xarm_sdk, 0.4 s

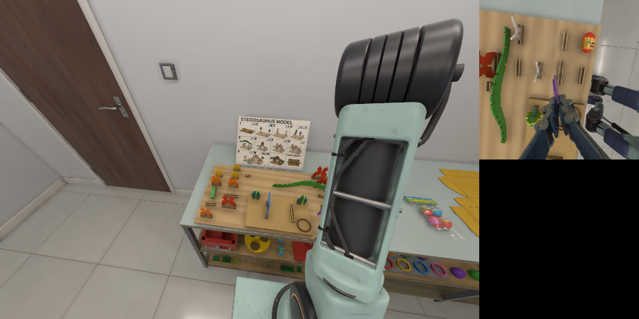R 407 -191 165, 1 -1 -100, -93 -36 0, 3. Base. Camera 2 145 735, 73 9 -68, 12 -99 0
arm.set_servo_cartesian([406.7, -191.0, 165.4, -180.0, -0.7, -68.8])
arm.set_gripper_position(21)
base.move(0.0, 0.0, 0.0)

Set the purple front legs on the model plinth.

arm.set_servo_cartesian([407.6, -155.1, 176.1, -179.9, -0.5, -51.5])
arm.set_gripper_position(0)
base.move(0.0, -0.1, 0.0)
